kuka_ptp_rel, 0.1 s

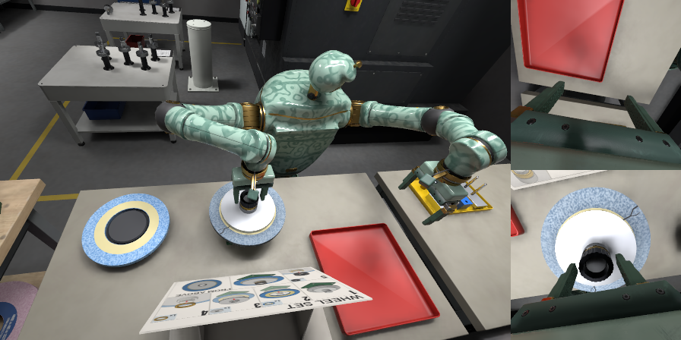R joints 148 59 -112 113 -105 119 -169, 460 -293 160, -1 0 -100, -1 -100 0, 70. L joints 135 23 -97 65 -115 134 81, 595 166 230, -2 -1 -100, -100 6 2, 110. Torso joints 184. Base. Camera 848 -418 731, -64 22 -74, 21 97 10

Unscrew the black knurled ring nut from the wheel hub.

R: PTP_REL {A1 0.57, A2 -0.04, A3 -0.52, A4 0.05, A5 0.44, A6 -0.52, A7 12.40}
L: PTP_REL {A1 0.06, A2 0.01, A3 0.01, A4 0.05, A5 0.00, A6 0.03, A7 0.02}
